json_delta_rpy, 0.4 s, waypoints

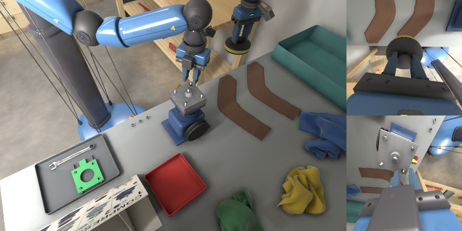R 623 5 1096, 0 0 -100, -100 -5 0, 26. L 689 299 1106, 0 0 -100, -60 -80 0, 36. Base. Camera 827 -452 1589, -29 49 -82, 86 51 0

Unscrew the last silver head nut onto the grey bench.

{"right": {"position": {"x": 0.7, "y": 0.7, "z": -3.8}, "rotation": {"roll": 0.3, "pitch": -0.4, "yaw": 0.0}}, "left": {"position": {"x": -0.9, "y": -1.6, "z": 1.8}, "rotation": {"roll": 0.2, "pitch": 0.2, "yaw": 0.0}, "grip": 0.00}, "base": {"forward": -0.1, "left": -0.7, "turn_left": 0.0}}
